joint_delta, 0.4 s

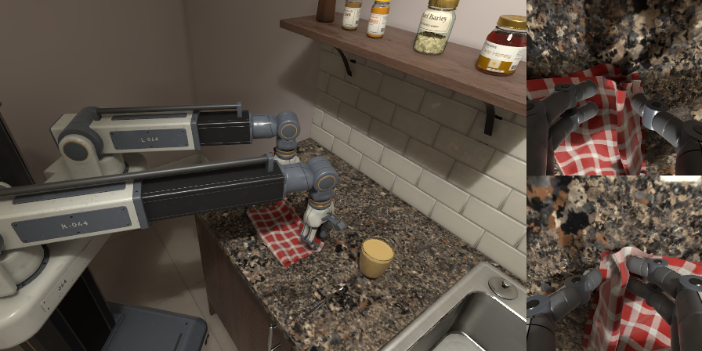R joints -26 89 277 2 -82 155, 699 158 40, 9 9 -99, -62 -77 -12, 23, tips 0 -20 145, 12 19 146, -12 19 146. L joints 14 92 120 0 -92 -169, 575 302 66, 0 0 -100, 90 43 0, 31, tips 0 25 146, 12 -24 146, -12 -23 146. Torso joints 692. Camera 646 -485 744, -14 78 -61, 98 19 2

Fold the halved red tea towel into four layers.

R502526493500474499501t500500500i500500500m500501500 L500498498500501466501t500500500i500500500m500499500
